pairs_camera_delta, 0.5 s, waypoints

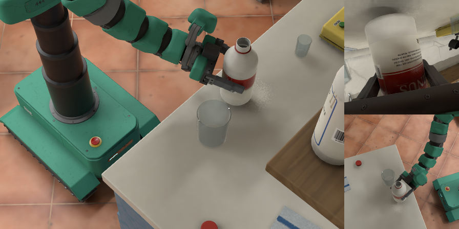R 172 -97 1329, 93 38 1, 32 -80 52, 79. Camera 1171, -1 -55 -84

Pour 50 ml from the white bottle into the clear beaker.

position x=-3 y=-8 z=-11 rotation rx=-0.2 ry=+0.2 rz=-0.2 grip=-10
